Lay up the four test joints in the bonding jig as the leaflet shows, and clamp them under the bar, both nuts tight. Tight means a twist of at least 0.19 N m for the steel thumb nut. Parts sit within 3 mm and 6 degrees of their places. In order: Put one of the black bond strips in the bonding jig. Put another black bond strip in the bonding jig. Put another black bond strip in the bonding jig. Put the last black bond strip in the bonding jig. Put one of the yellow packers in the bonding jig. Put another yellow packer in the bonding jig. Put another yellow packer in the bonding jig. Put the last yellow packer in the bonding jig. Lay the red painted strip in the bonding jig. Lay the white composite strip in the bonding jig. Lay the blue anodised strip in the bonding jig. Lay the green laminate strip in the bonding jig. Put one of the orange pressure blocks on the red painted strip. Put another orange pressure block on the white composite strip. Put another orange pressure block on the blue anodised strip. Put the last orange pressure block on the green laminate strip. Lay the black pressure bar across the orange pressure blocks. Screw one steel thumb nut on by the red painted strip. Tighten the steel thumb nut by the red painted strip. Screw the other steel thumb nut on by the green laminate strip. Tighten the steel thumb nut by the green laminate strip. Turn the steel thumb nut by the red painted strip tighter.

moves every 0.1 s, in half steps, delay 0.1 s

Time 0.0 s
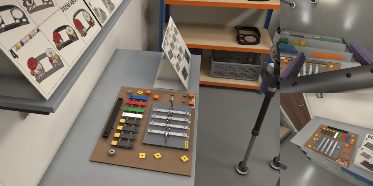C537 R618655443500600500519500402110e700632453

hold
B501501499
B502505496
B505510493
B508516489
B510521485
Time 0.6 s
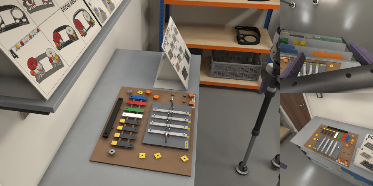C537 R616655442500600500517500402110e699632451

B512525482
B514529479
B516533476
B518536474
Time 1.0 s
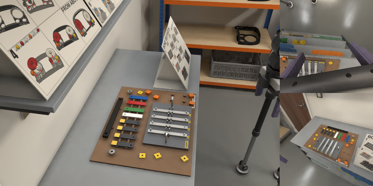C537 R608655437500600500512500401110e691632442

B520538472
B521540471
B521542470
B522543469
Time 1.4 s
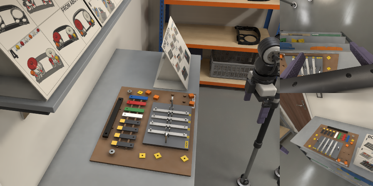C537 R594655430500600500504500400110e677632428

B522543468
B522543469
B521542470
B520540471
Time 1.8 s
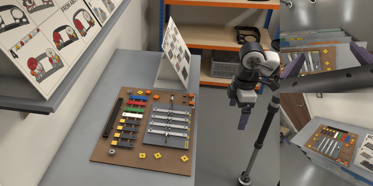C537 R577655423500600500495500400110e660632413

B519537473
B517534475
B515531477
B513527480
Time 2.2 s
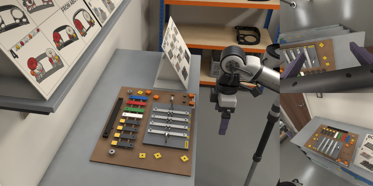C537 R562655418500600500487500401110e644632402

B512523483
B509519487
B507514490
B504509494
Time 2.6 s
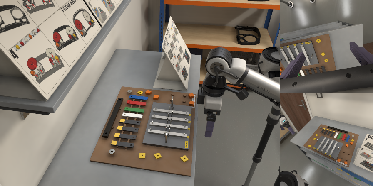C537 R553655416500600500482500402110e634632395

hold
hold
hold
R489508507500496500460e499480506
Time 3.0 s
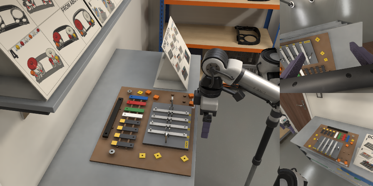C537 R551655415500600500480500402110e631632394

R473520514500488500460e491466511
R458530524500466500460e477470510
R448536528500442500500e463478509
R446538529500428500460e459482509
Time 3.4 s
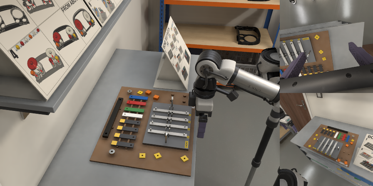C537 R546659418500600500492500400098e629627395

R450536526500424502460e456492508
R452534526500422502469e456498506
R454532528500422500500
R456534530500420500500
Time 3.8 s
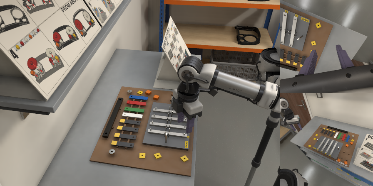C537 R535667424500600500546500411040e620625397

R456534530500420502500
R456534530500422502500e457500512
R454532528500422500500e451510510
R454534526500420500500e446528506
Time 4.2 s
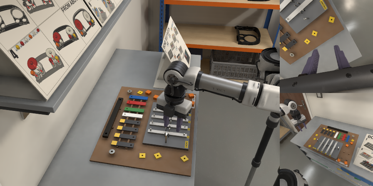C537 R525674430500600500587500451038e610623400

R454536526500420502500e451524508
R456536526500420502500e455510514
R456532526500422500500
R456534526500422500500
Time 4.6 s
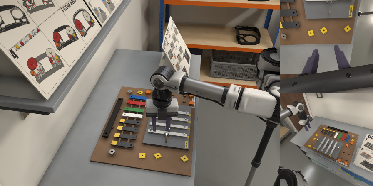C537 R516681436500600500600500508038e599626402

R456538524500420500500
R458538524498420502500
R458538524498420502500
R458538526500422502500
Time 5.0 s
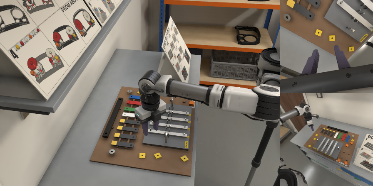C537 R506689441501600500578500562038e589627407

R454540526500424500500
R446548531500430500500
R441556537500444502500
R439566537500468502500
